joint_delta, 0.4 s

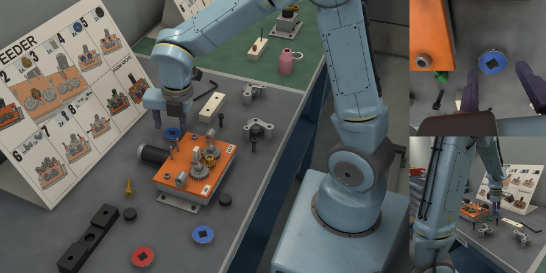R joints 15 14 31 115 -26 62 -98, 457 81 37, 0 0 -100, 97 22 0, 48. Torso joints 355. Camera 63 773 698, 33 -68 -66, -91 -41 -3

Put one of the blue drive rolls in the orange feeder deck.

R495511497516500470519500
